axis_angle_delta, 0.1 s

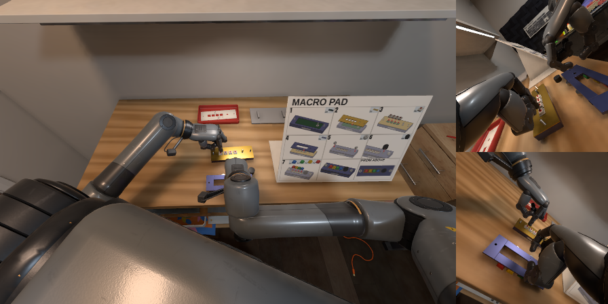R 358 110 55, 9 2 -100, 92 38 9, 9, tips 17 28 108, 26 64 109, 6 43 75, -13 40 67. L 463 198 49, 19 -36 -91, -43 81 -41, 0, tips 24 -43 81, 23 -47 124, 6 -44 75, -13 -40 67. Head 22 56. Camera 116 27 595, 52 21 -83, 37 -93 0

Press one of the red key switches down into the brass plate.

right thumb: 0.0 0.0 0.0; index: 0.0 0.0 0.0; middle: 0.0 0.0 0.0; ring: 0.0 0.0 0.0
left position: 0.0 0.1 -0.2; thumb: 0.0 -0.1 0.0; index: 0.0 0.0 0.0; middle: 0.0 0.0 0.1; ring: 0.0 0.0 0.0
